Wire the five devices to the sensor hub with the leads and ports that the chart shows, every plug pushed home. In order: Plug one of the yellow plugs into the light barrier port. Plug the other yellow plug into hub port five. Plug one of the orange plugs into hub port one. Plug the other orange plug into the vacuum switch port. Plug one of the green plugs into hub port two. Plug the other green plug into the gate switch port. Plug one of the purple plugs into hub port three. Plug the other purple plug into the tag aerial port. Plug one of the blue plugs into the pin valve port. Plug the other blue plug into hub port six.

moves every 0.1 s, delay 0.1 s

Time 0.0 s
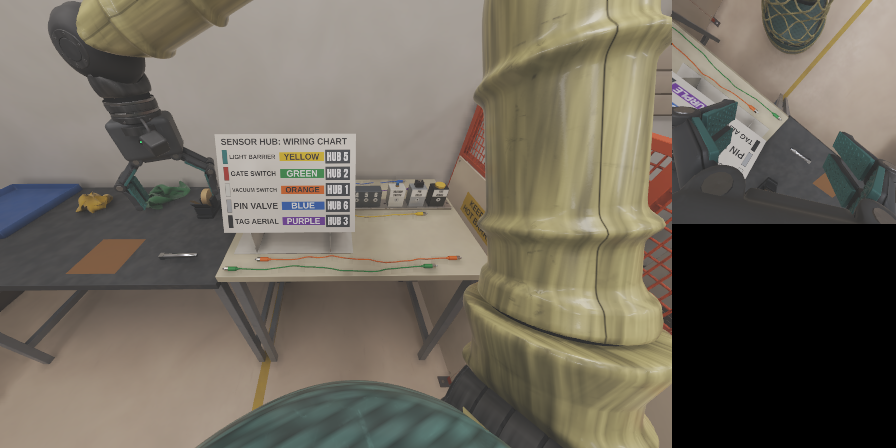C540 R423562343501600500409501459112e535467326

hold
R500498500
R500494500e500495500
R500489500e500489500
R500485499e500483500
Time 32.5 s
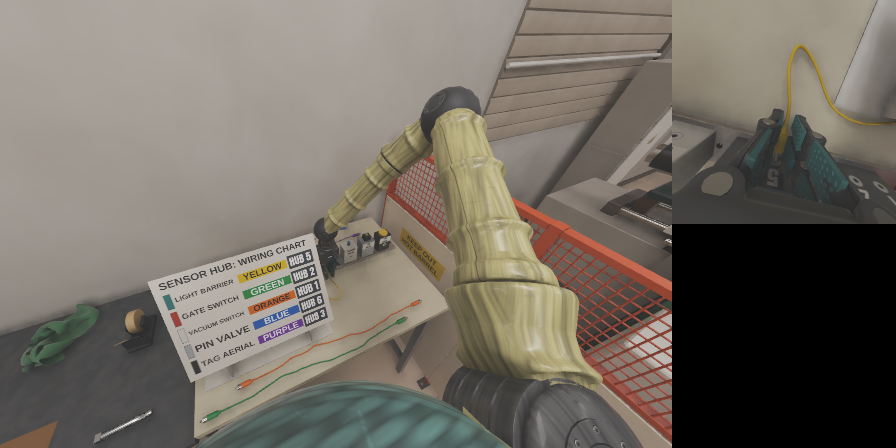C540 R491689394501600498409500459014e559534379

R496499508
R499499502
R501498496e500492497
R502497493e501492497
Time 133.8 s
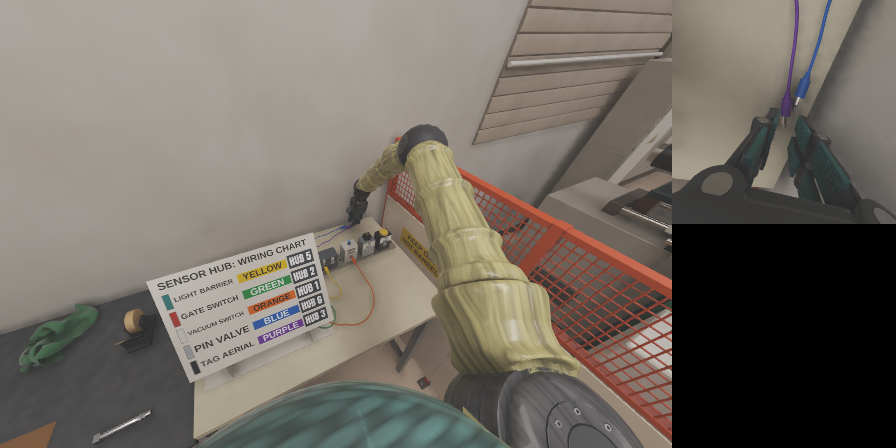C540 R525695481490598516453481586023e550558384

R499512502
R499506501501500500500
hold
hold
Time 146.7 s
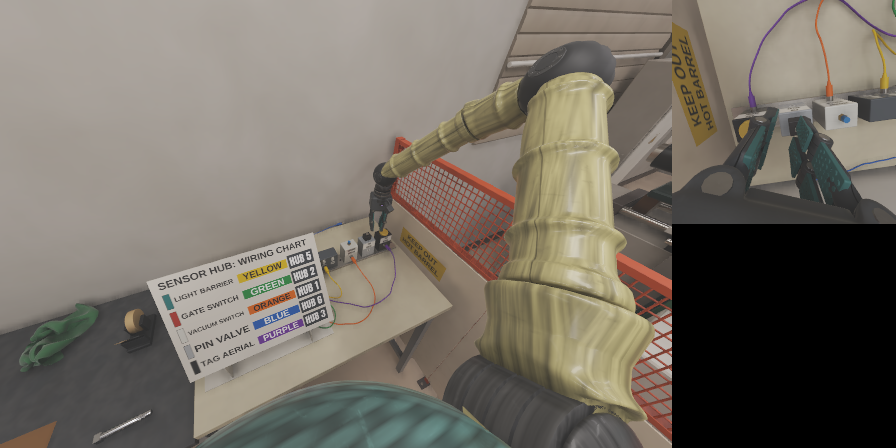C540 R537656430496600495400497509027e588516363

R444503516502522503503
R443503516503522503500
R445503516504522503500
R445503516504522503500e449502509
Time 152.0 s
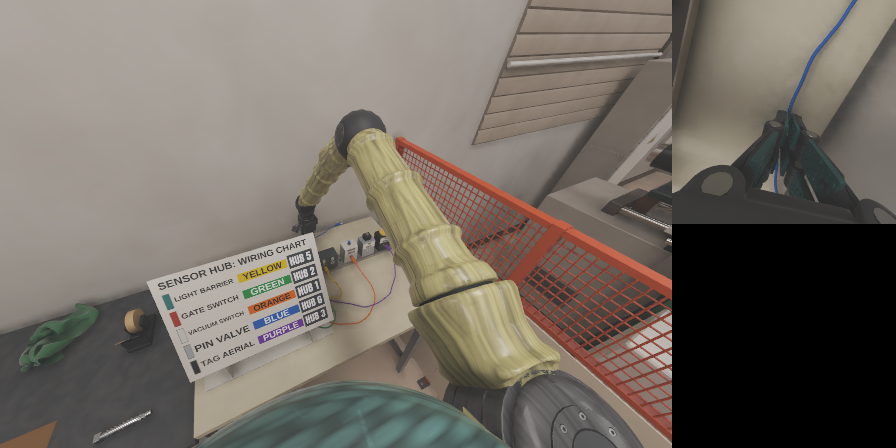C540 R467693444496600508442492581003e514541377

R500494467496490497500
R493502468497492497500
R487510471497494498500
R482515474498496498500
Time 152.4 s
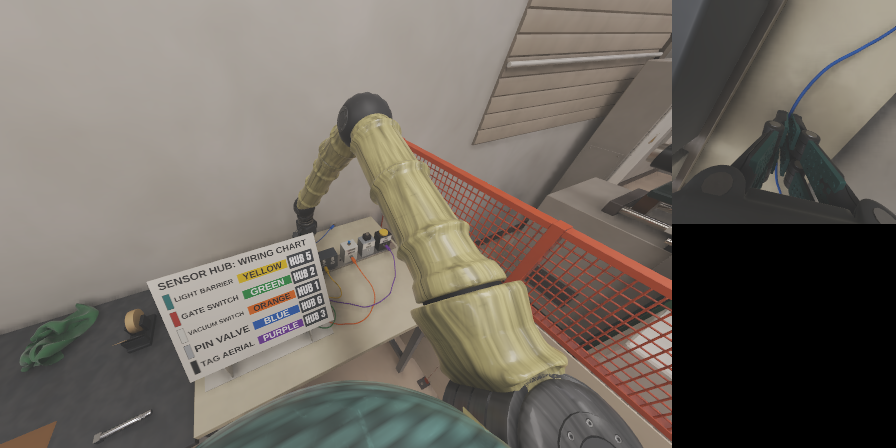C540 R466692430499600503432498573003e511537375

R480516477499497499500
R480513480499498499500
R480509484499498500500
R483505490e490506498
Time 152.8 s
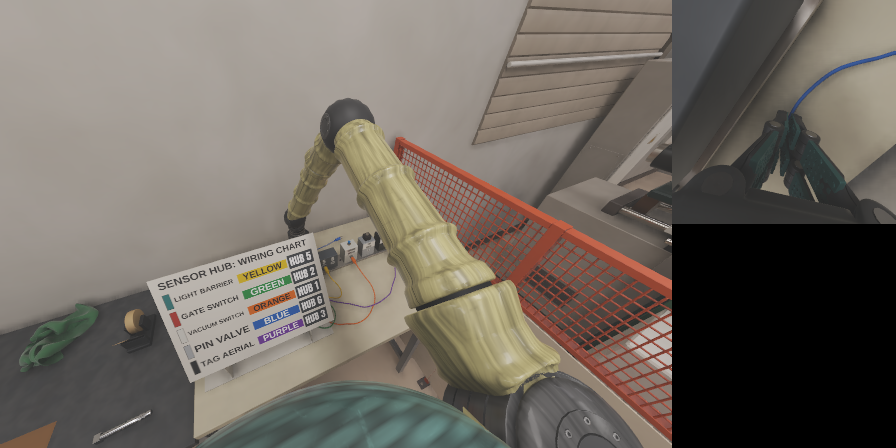C540 R458698421501600501429500570003e502540372

R489504494e494504499
R495502498e497502499
Re499501500
hold
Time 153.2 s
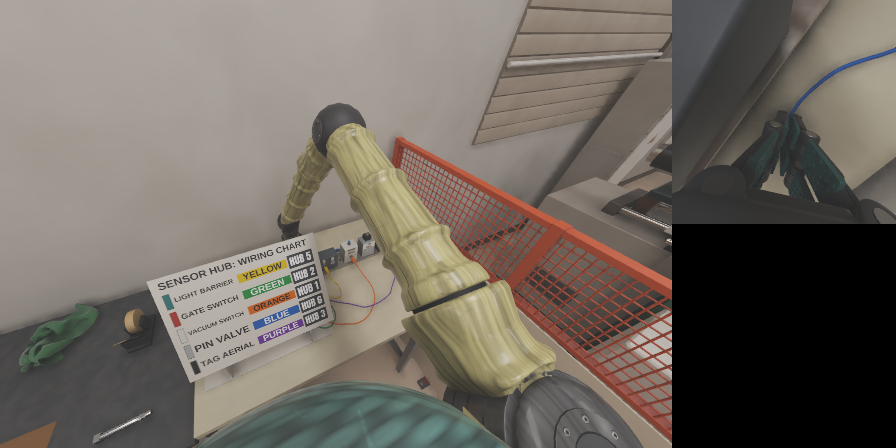C540 R453699419501600500428500570003e500540372

hold
hold
hold
hold
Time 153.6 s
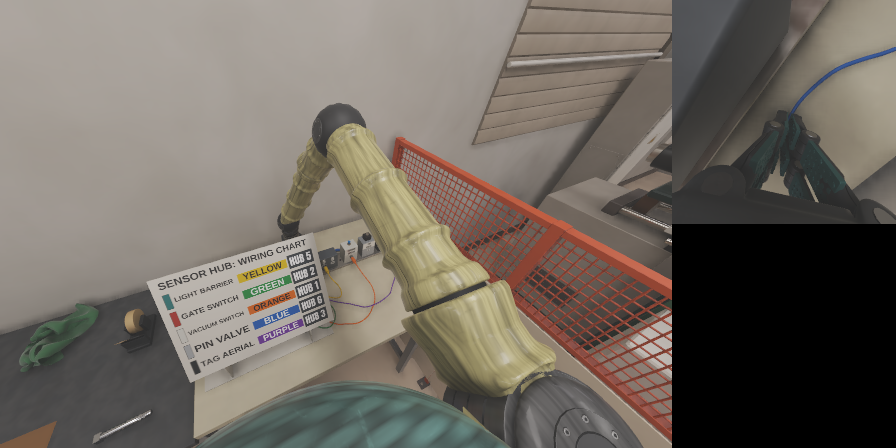C540 R453699419501600500428500570003e500541372

R496498504500502500500
R492497508500504500500
R488496512500505500500
R487497514500505500500
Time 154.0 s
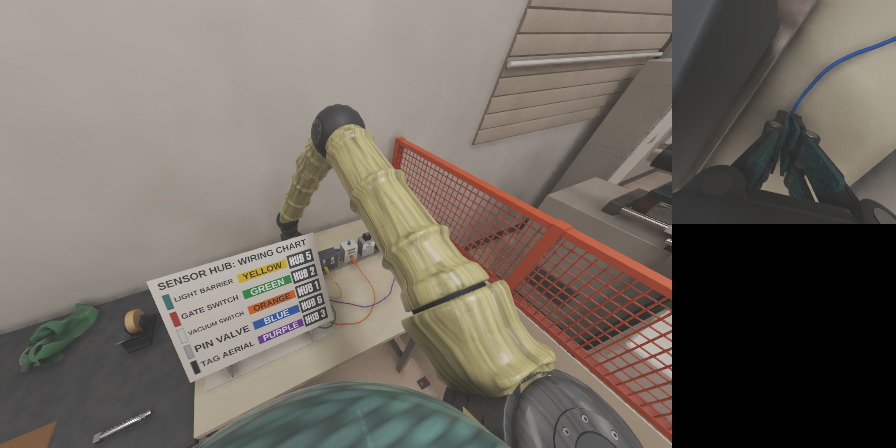C540 R451698421501600500431500572003e499542372

R487499514500506500500
R487501514501506500500
R489502511501504500500
R493503508501503500500
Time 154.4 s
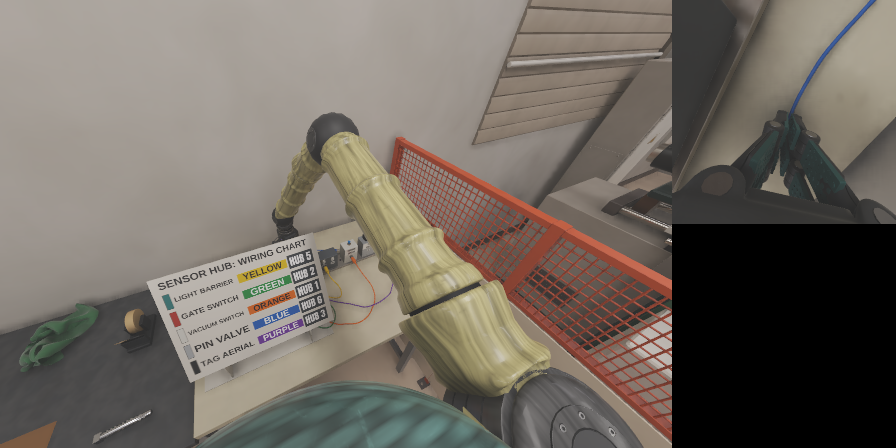C540 R446698427501600500437500578003e496547372

R496501504
R499500501
hold
hold
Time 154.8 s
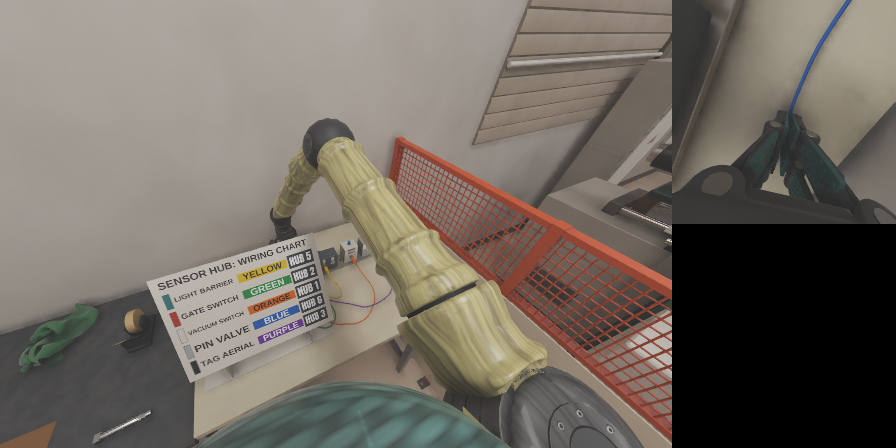C540 R444699429501600501439500579003e495548372

hold
hold
hold
hold
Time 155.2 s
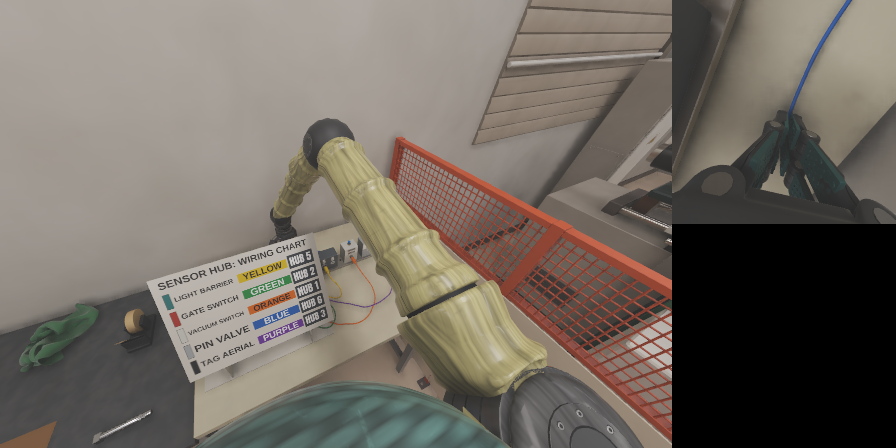C540 R445699429501600501439500579003e495548372

hold
hold
R500500500499500500513
Re505503503
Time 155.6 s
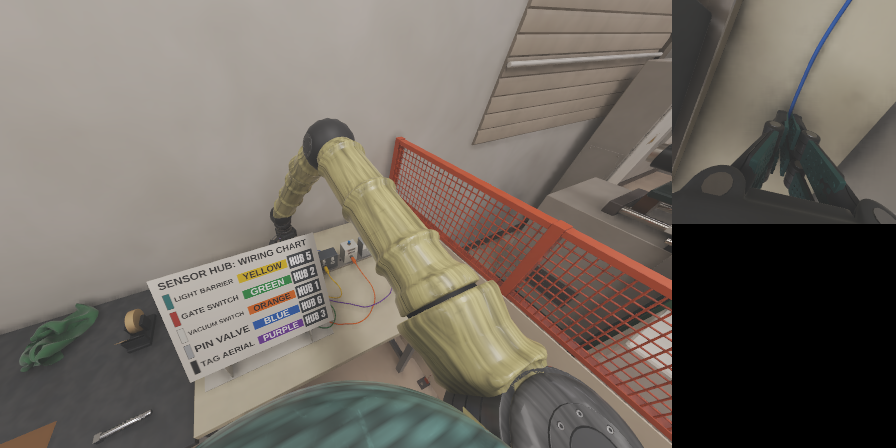C540 R445699429501600501439500579003e495548372

R500500500500500500500
hold
R500496500
R500488499
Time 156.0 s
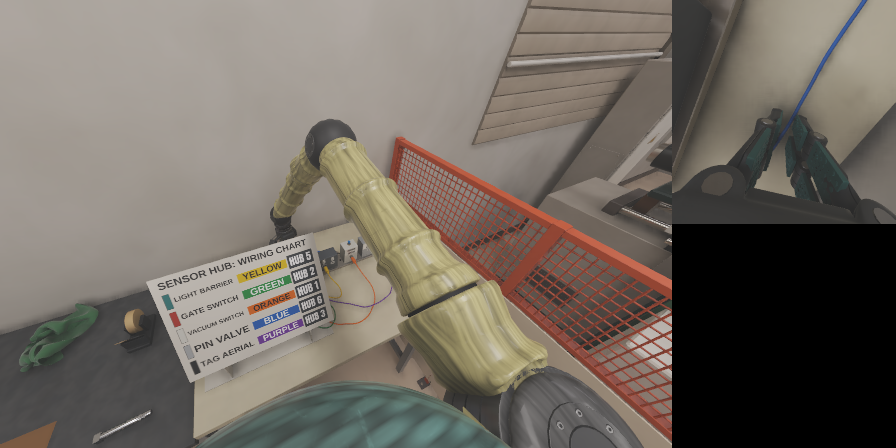C540 R445699429501600500439500579017e496548372

R504478500500501500505
R514469501500504501500
R526469503499508502505
R540479505498512502500e534477505
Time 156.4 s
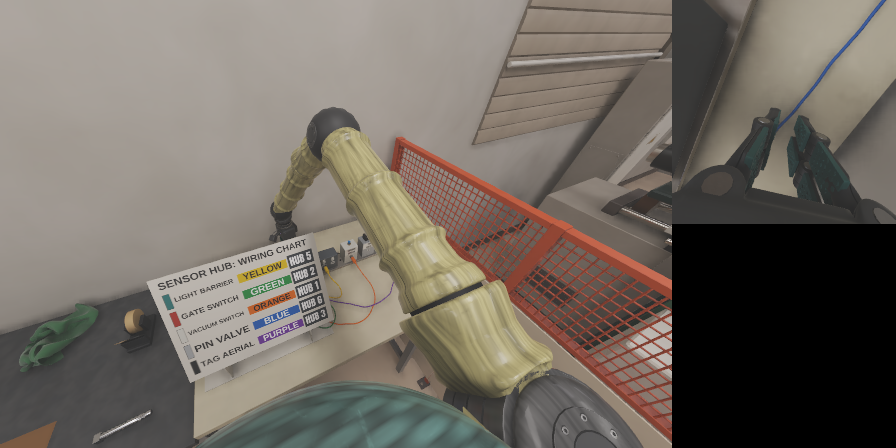C540 R449689429500600501442499581024e502537371

R549490506497515502504e539485508
R553496507498516503500e539488508
R552496507498516503504e539488506
R549495505499515503500e539489505
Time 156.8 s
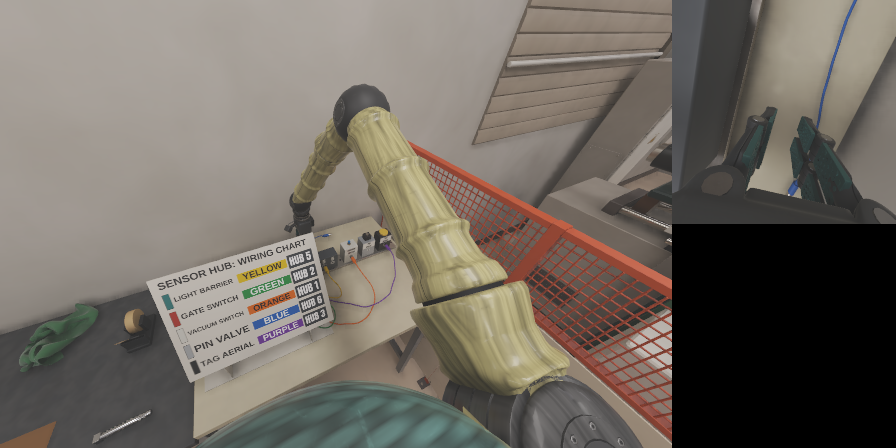C540 R469685432496600498461500592033e518531374

R544495505499514503503
R538497504499512502500
R529498505499509501500
R520498502499506501500
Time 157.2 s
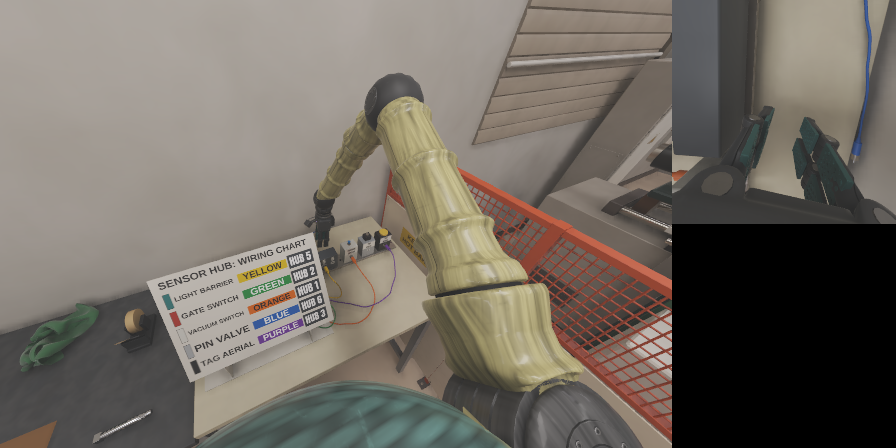C540 R485683434492600498478500598037e529528375

R512498501500504500500
hold
hold
R499500500500500500500
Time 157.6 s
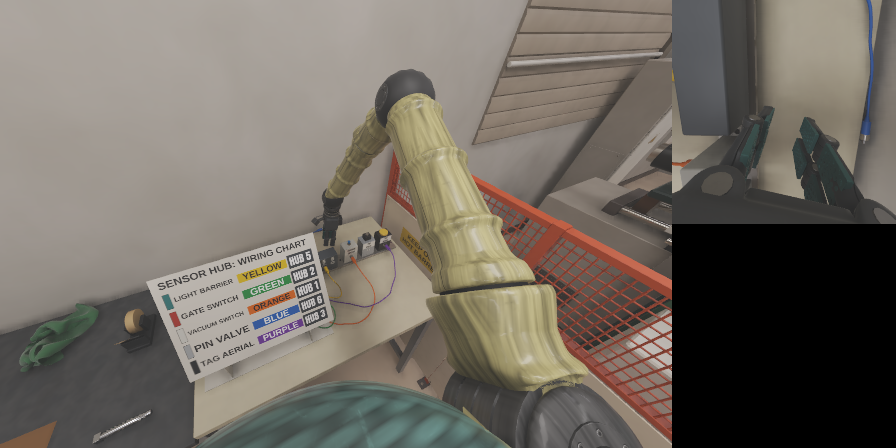C540 R491682434491600499485500599037e533527375

R500500500
hold
hold
R498499499500499500500
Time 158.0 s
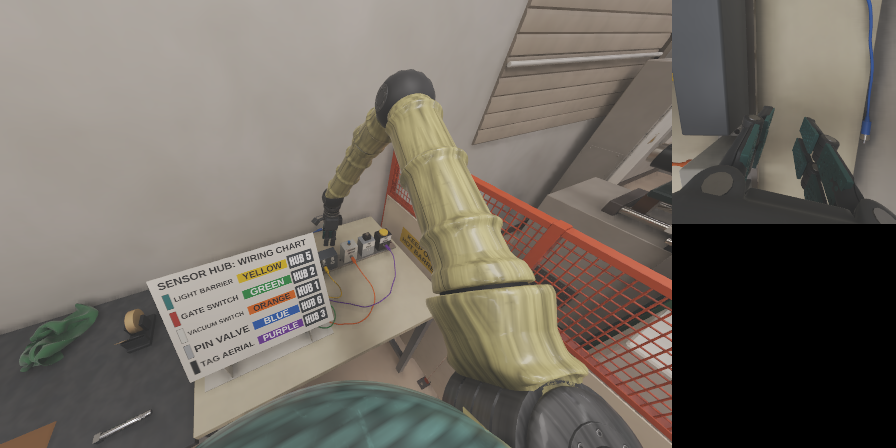C540 R491682434491600499485500599037e533527375

R493496499500494500500
R486491499500489499500
R476485498500481499500
R467481497501474499500e494497498
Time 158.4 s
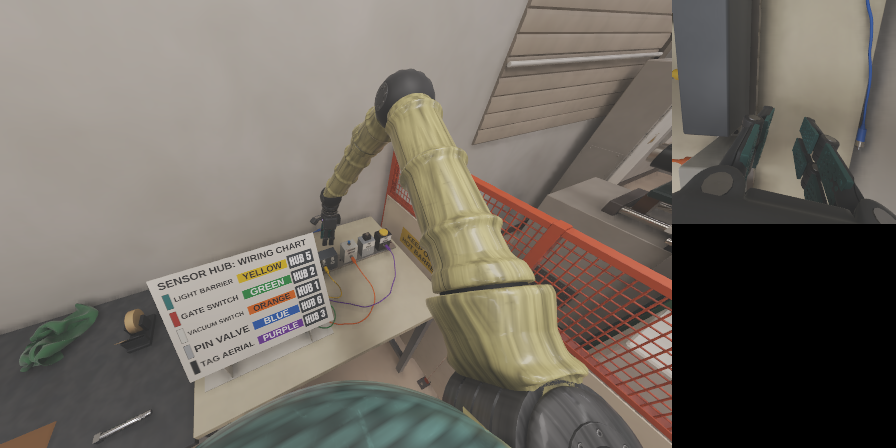C540 R487680434492600497473500596037e531526375

R464479496501471499500
R463480495500470499500
R462483495500469498500
R462486493500470498500
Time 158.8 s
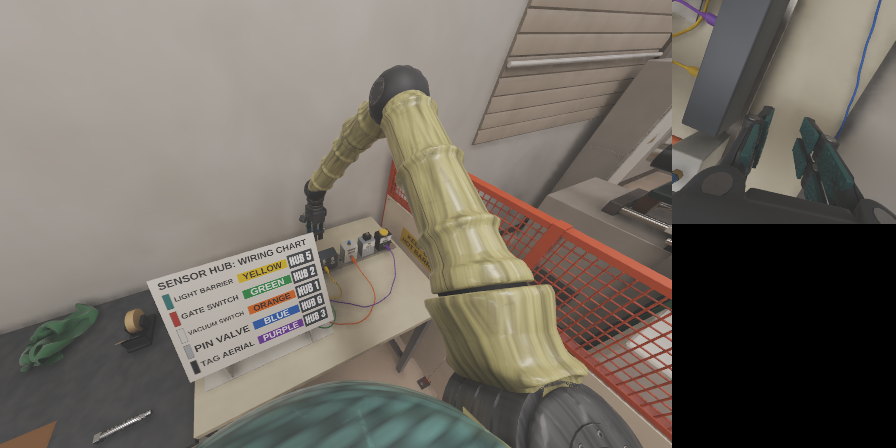C540 R472672433495600495435500576037e527525374

R462488492500470499500e488505500
R462490491500469499500e488508501
R463493490500469499500
R462495489500469499500
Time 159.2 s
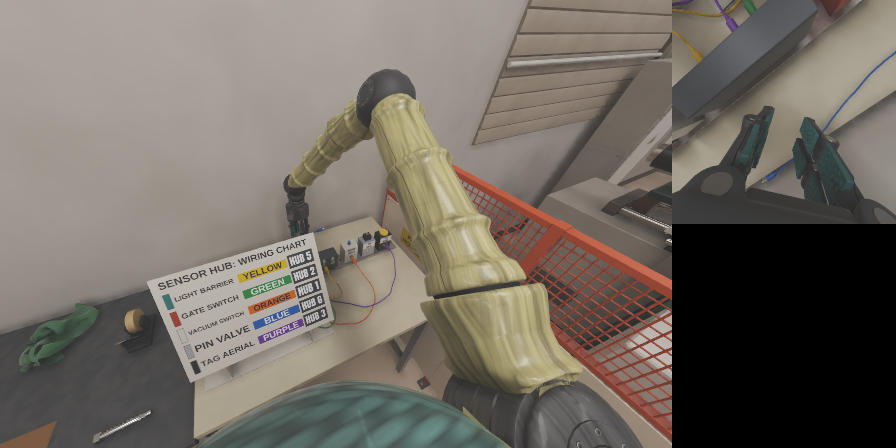C540 R456667430500600494408502538037e520528374

R462497489500470499500
R462498487500470498500
R463499487501469498500e479512499
R462499487501469499500e479512498
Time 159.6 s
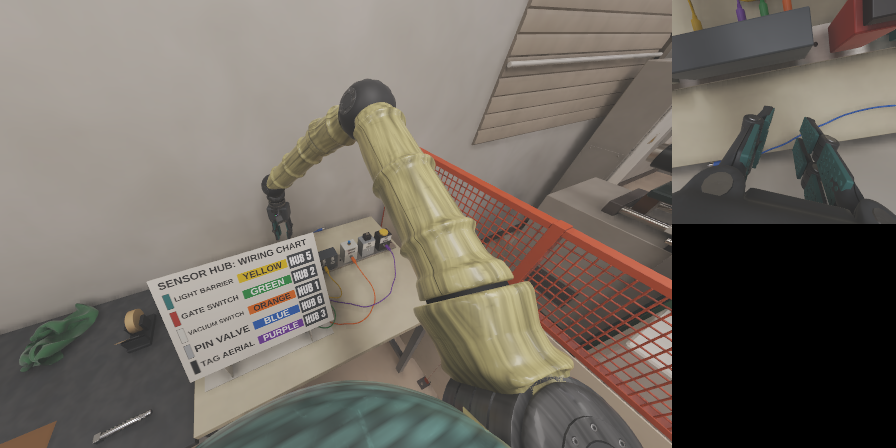C540 R440666425505600494400505493037e511532373

R463500488501470499500e476512497
R462500487501470498500e476511495
R462499488501469498500
R463499487501469499500
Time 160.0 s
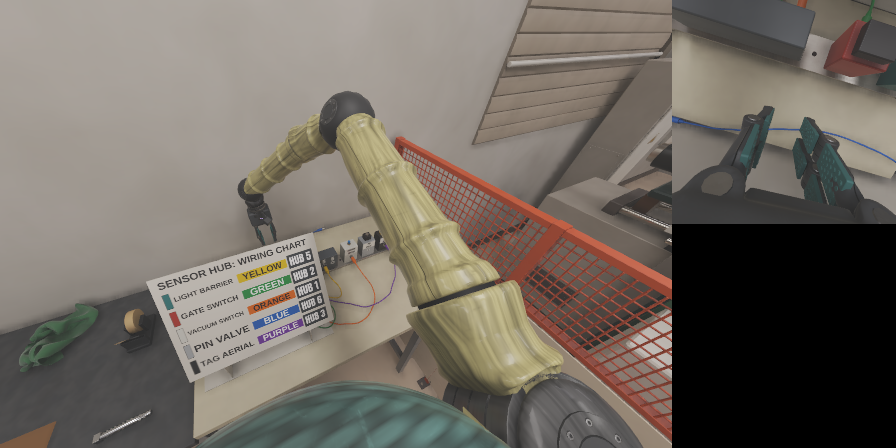C540 R423665420509600498414507450037e501537371

R462499488501469499500
R463499488502470499500
R461500487502469499500
R461501487502469500500e480511493
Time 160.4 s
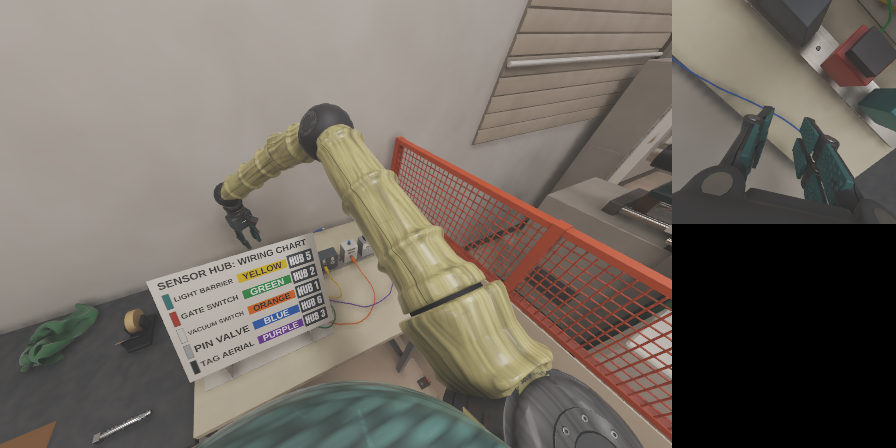C540 R407665415510599504446509416037e490542368

R460503488502470500500e479516494
R459505489502471500500e477518492
R456508489503471500500e474520490
R454511488503472500503e472523488
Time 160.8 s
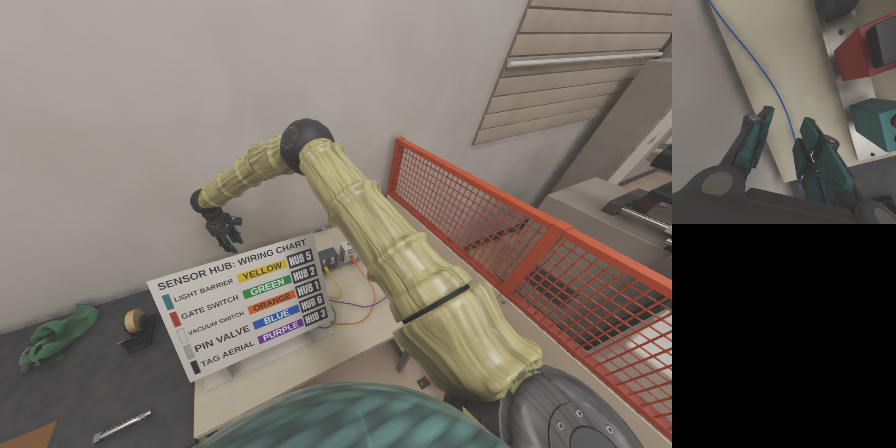C540 R389666410508599511488512401037e479549364

R453514489503474501500e470527487
R453517491503476501500e471531485
R460517494503480501500e475530486
R466515494503484501500e480526487
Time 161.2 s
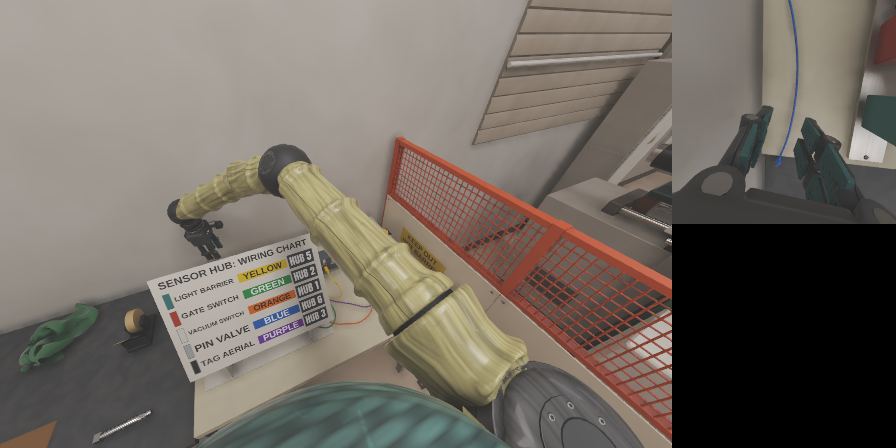C540 R370673406502599516525515404040e467563358

R475511496502489502500
R484507497501493501500
R493504500501497501500
R498501500501499501500
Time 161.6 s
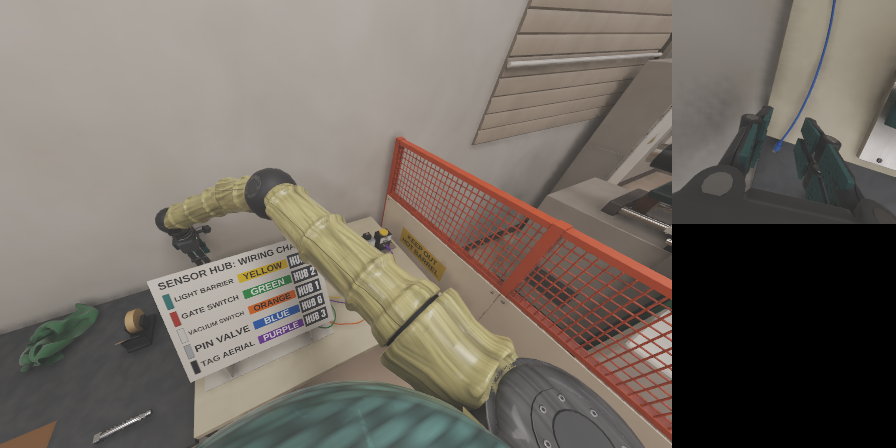C540 R360677404499598518540517410040e462569355

hold
R500499500
R500501499500501500496
R502508497499503501500
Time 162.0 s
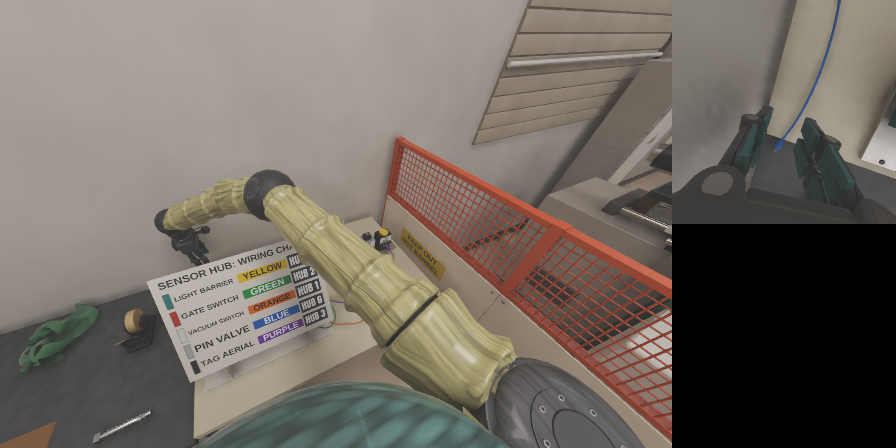C540 R360677405498598518540518410040e462569355

R505516495498506502490
R507522494498508503500
R508526492498510503495
R506527493498509503500
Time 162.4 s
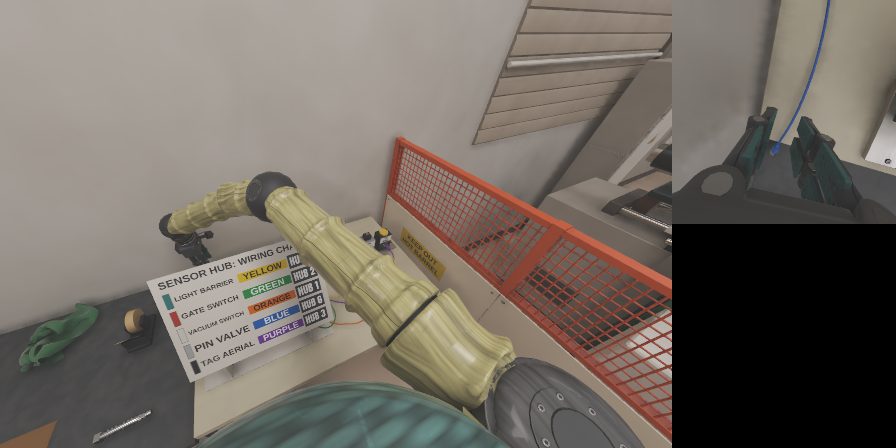C540 R362685402497599516530517406027e463572356

R505527495499507502500
R503523499
R501518501500501501500
R500514502e502515501
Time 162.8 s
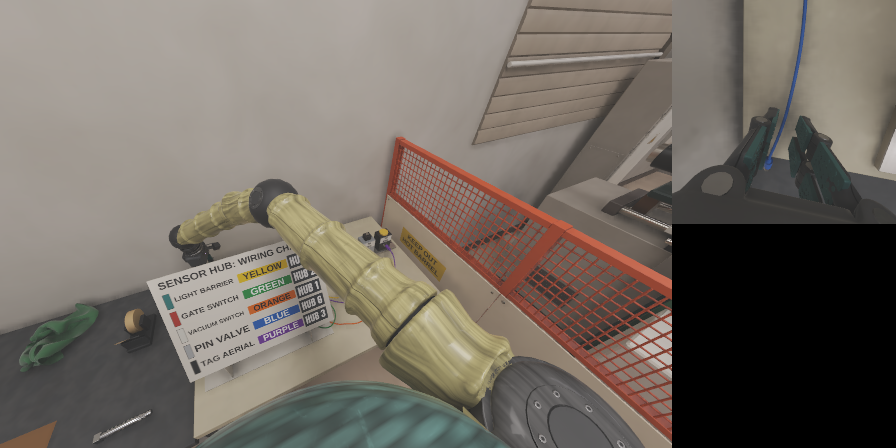C540 R364696401496599515522516404025e463578356

R499509502
R500505501
hold
R500500500500500500475
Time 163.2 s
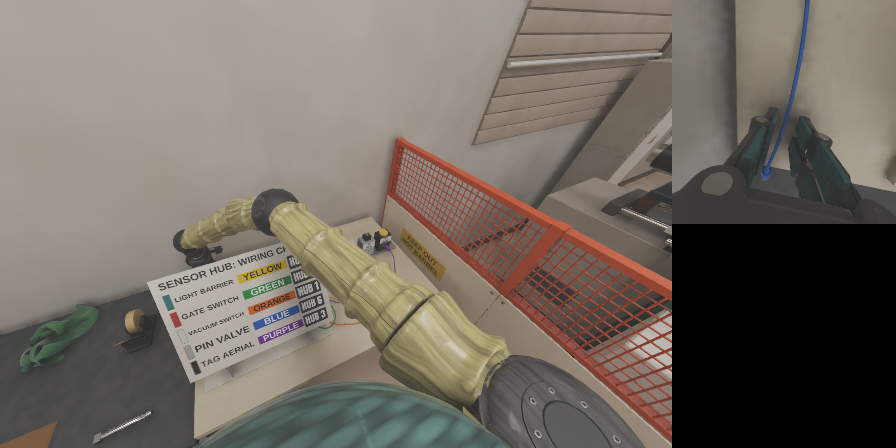C540 R364700402495599515522516404025e463582356

hold
hold
hold
hold
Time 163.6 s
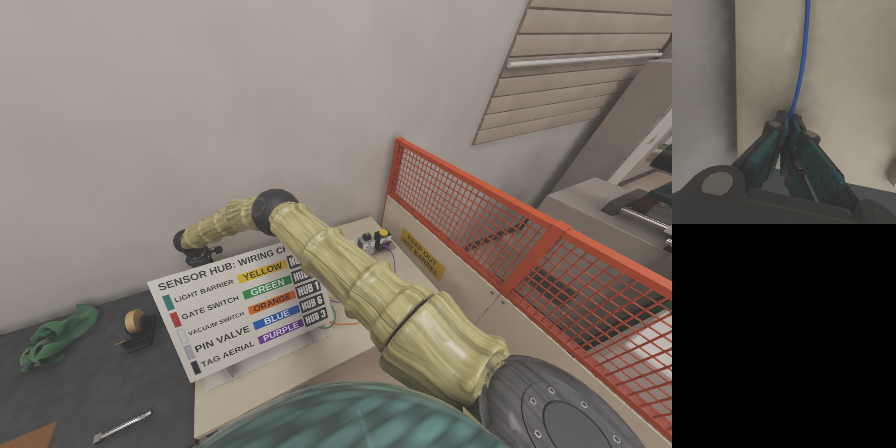C540 R364700402496599515522516404003e463582356

hold
R500500500
hold
hold
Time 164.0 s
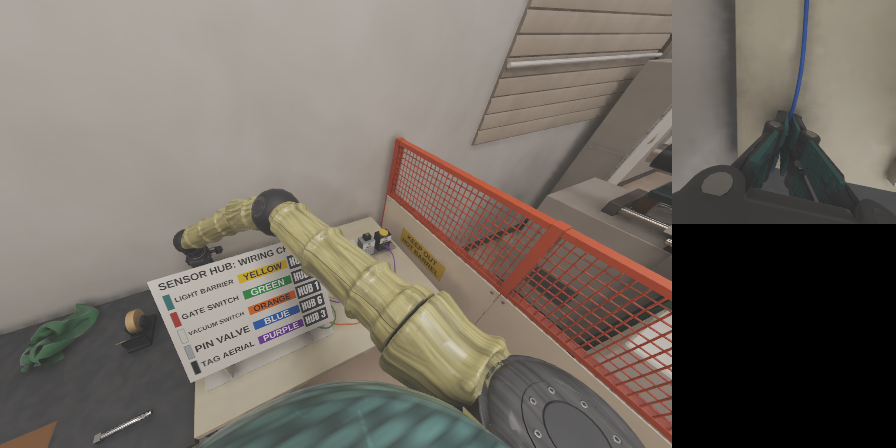C540 R364700402495599515522516404003e463582356

R504495499
R508490499499500500500
R514486499497499499500
R518487497496499499500
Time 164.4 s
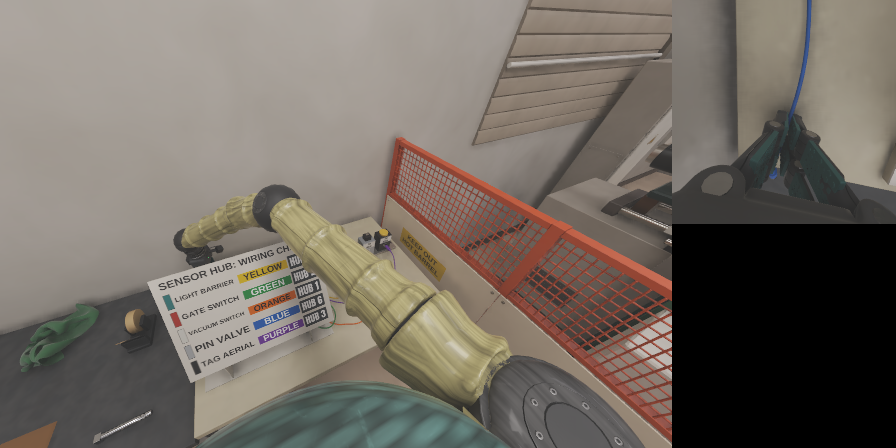C540 R366697401495599514522515404003e466577359

R520490497496499499500
R521496497496499499500
R521502497496499499500
R520508498496500499500
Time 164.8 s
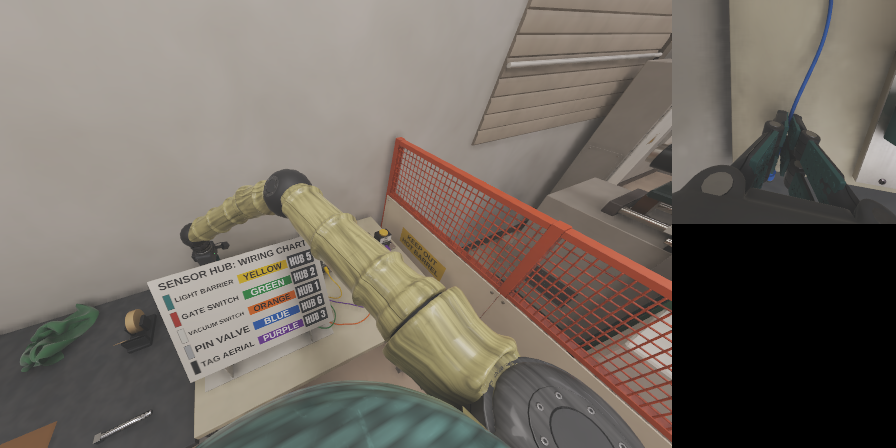C540 R374694400496600509524510403003e473571364

R518512498496500499500
R515512498497500499500
R510509498498500499500
R507506499499500499500
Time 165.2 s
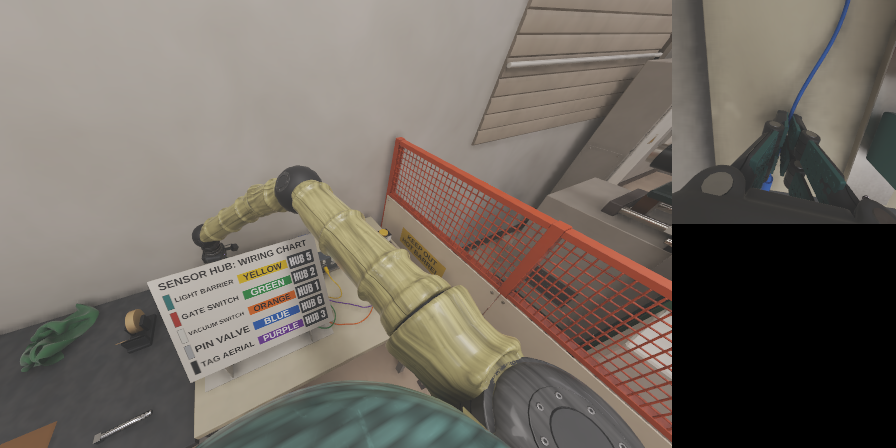C540 R381698399497600504524505403003e477572366

R504503500
hold
R500500500
hold
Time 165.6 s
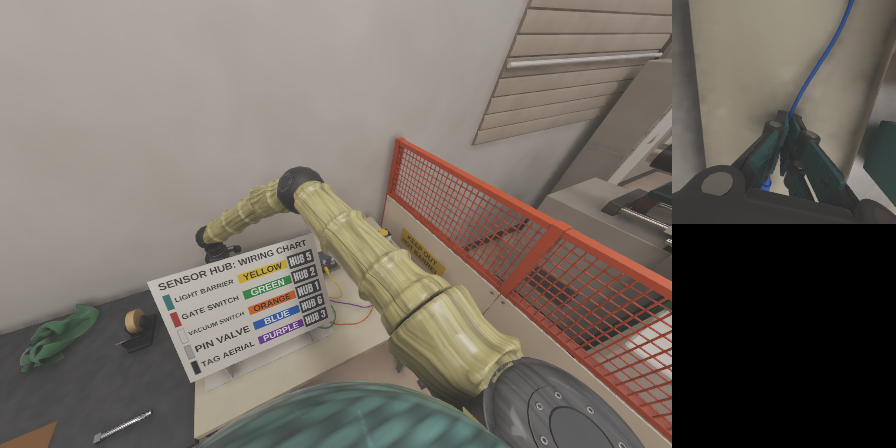C540 R383700399498600503524504403003e478573366

R500500499500500500517
R500500500
hold
hold
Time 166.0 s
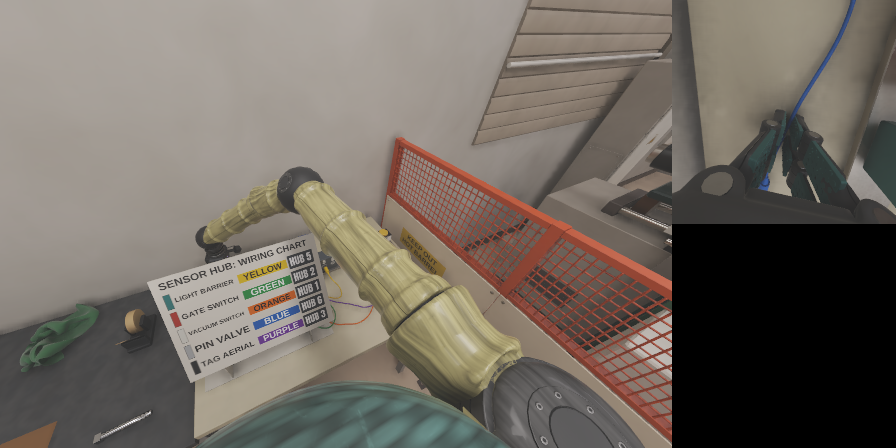C540 R383700399498600503524504403020e478573366

R499500499500500500505
R494500498
R489500497e494507496
R485500496e491511495
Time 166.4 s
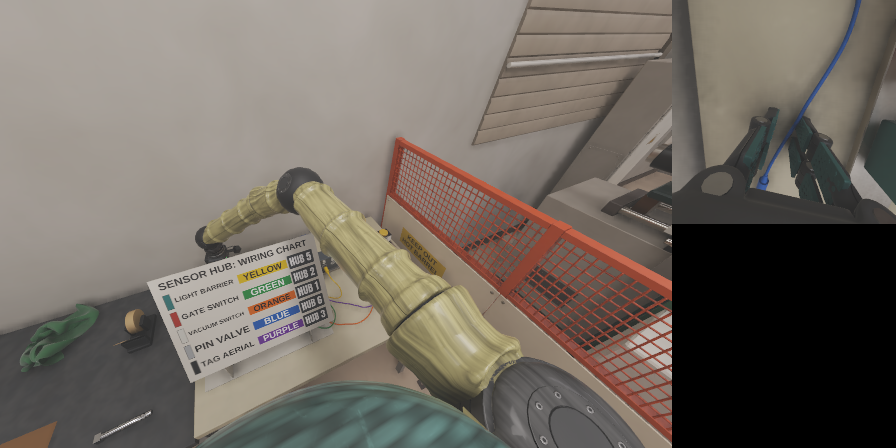C540 R381700399498600503524504403026e476574366

R483500495
R485500496
R490500497
R495499499
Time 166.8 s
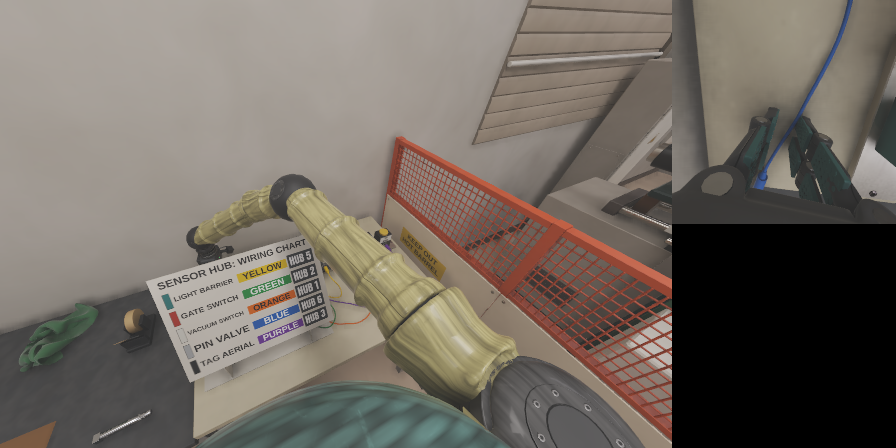C540 R375699397498600503524504403026e472577363

hold
R500500500
hold
R498500500
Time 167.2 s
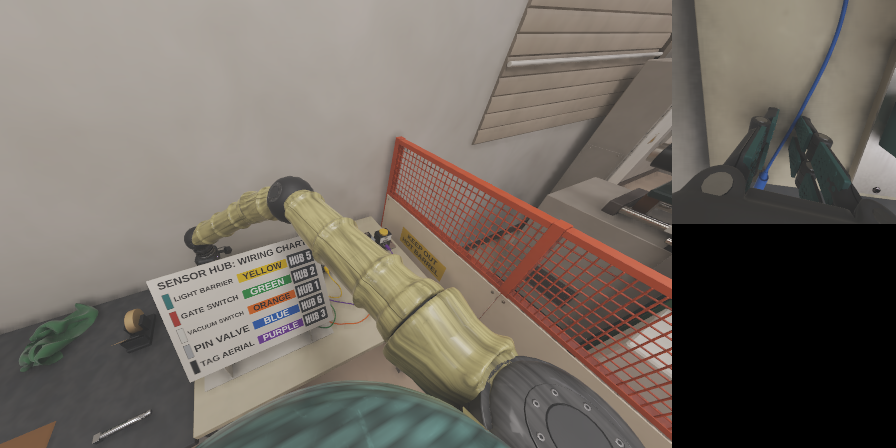C540 R374699397498600503524504403026e472577363

R491499499503503501500
R484499498505506501503
R478498496507506501500
R475498496508504502500
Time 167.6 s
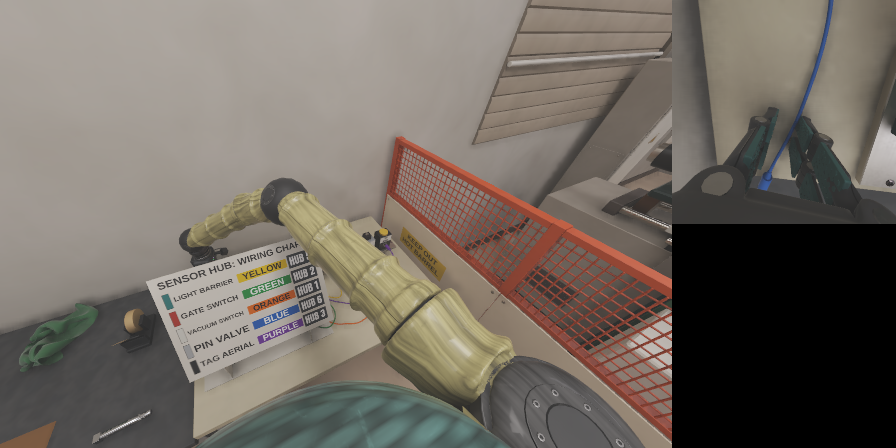C540 R368699396498600510518510402029e466577358

R475498497507501502500
R477499497506499501500
R482499497505498501500
R487499498504498501500
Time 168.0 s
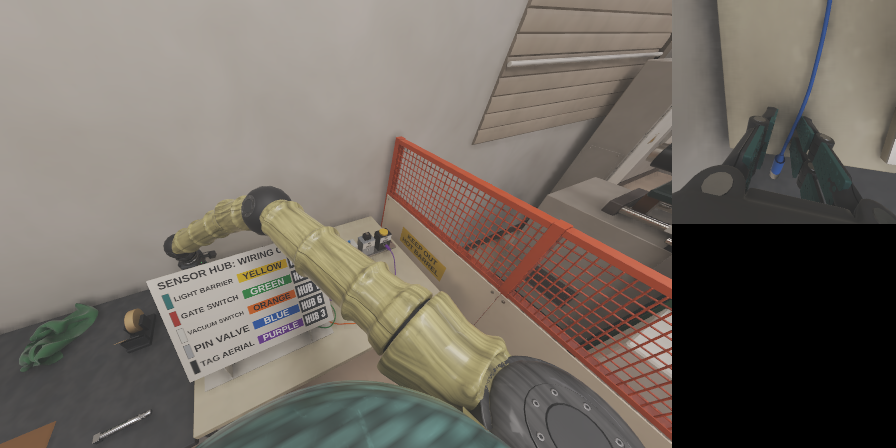C540 R359698395496598518518519403029e458578352

R494499500
hold
R500500500
hold
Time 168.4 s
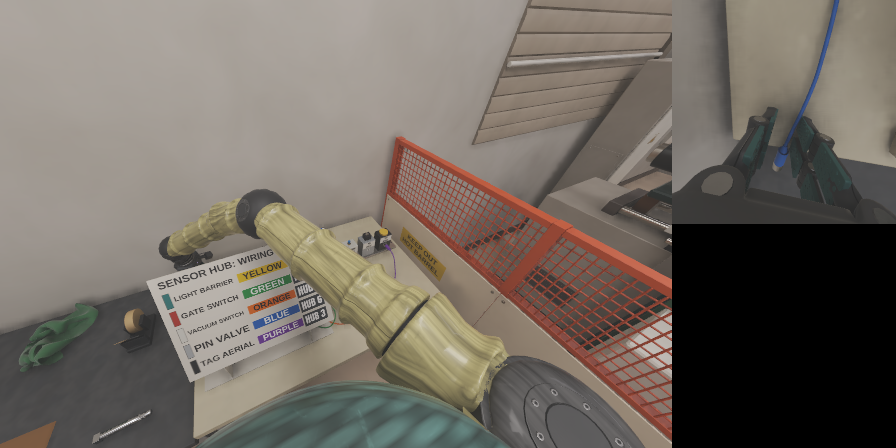C540 R357698395495598520518521404029e457579351

hold
R500500499
R500500498
R500500496
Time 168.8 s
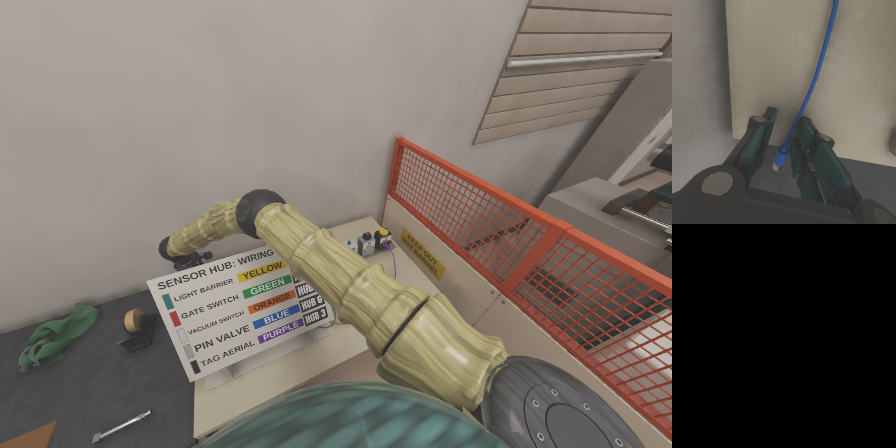C540 R357698395495598520518521404029e457578350

R498500495501501500500
R494500495502502500500e496502497
R491500495
R491500497
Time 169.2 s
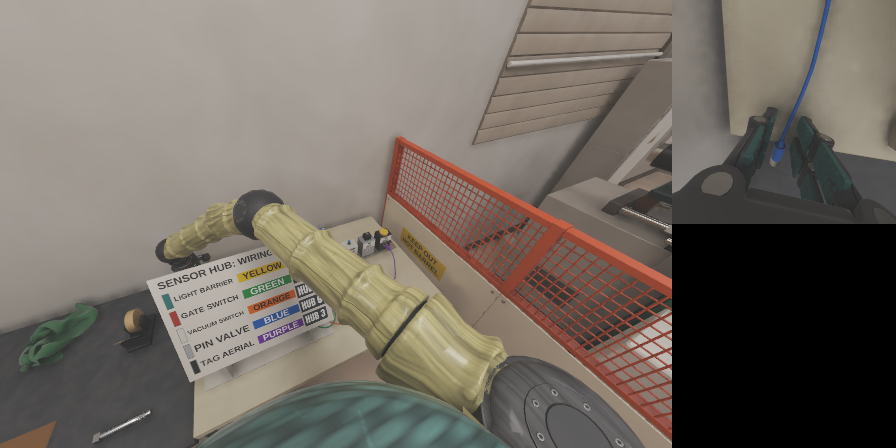C540 R355698393495597522517522404029e455579349

R493501499500500501484
R497501500
R499502500
hold
